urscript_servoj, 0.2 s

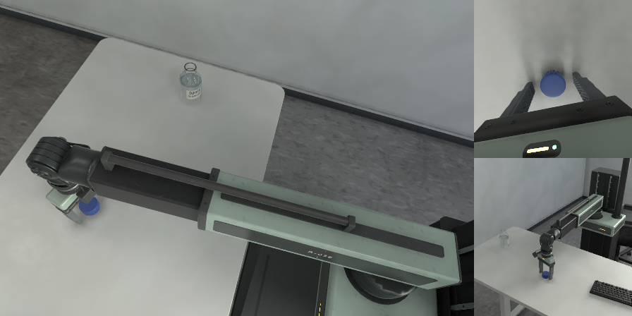R joints -2 190 0 -90 -164, 759 20 18, 0 0 -100, -25 -97 1, 80. Torso joints 494. Camera 391 243 854, 3 -50 -86, -96 -26 11
servoj([-0.0304, 0.190, -0.0042, -1.5752, -2.8622])
rq_move(70)
set_torso([0.494])

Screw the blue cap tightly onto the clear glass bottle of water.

rq_move(153)
